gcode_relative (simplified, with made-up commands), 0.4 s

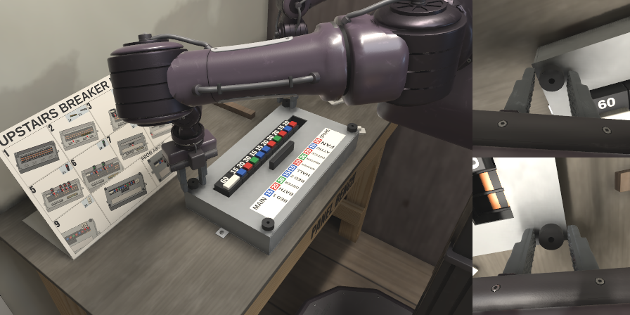R 471 -220 905, 0 0 -100, 99 -12 0, 36. L 470 197 904, 0 0 -100, -41 -91 0, 36. Base. Camera -24 693 1572, 45 -61 -65, -81 -59 -1

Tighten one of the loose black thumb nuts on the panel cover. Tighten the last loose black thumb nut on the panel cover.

T1 G91 G1 X0.0 Y1.0 Z-0.2 A0.1 B0.2 C51.5 S35.9
T2 G91 G1 X0.0 Y0.3 Z0.8 A0.2 B0.0 C51.3 S35.6
